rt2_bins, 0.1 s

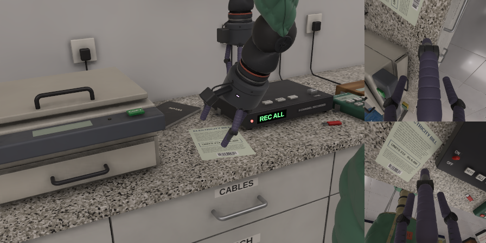R 620 56 186, -1 0 -100, 86 -51 -1, 51. L 415 229 139, 44 18 -88, -65 -61 -45, 81. Camera -223 590 454, 85 -36 -38, -40 -91 -4

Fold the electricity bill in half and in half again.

0 135 135 122 128 128 140 126 123 122 120 134 124 117 63
